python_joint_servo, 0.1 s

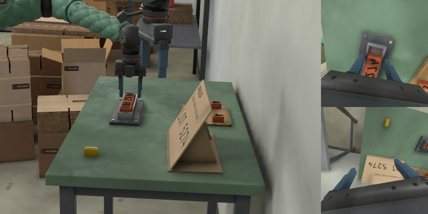R joints -18 124 28 117 -59 80 -142, 623 -401 279, 0 0 -100, 0 100 0, 110. L joints 99 37 -101 108 95 -83 -45, 737 82 53, 0 0 -100, 91 -41 0, 55. Torso joints 613. Camera 99 -1664 625, 38 87 -32, 92 -39 4
right.servo_j([-0.318, 2.170, 0.484, 2.040, -1.022, 1.401, -2.477])
right.gripper.move(0.110)
left.servo_j([1.724, 0.641, -1.754, 1.877, 1.651, -1.442, -0.777])
left.gripper.move(0.055)
torso.move(0.613)

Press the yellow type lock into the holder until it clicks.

right.servo_j([-0.318, 2.170, 0.484, 2.042, -1.023, 1.401, -2.476])
left.servo_j([1.738, 0.643, -1.747, 1.880, 1.665, -1.452, -0.778])
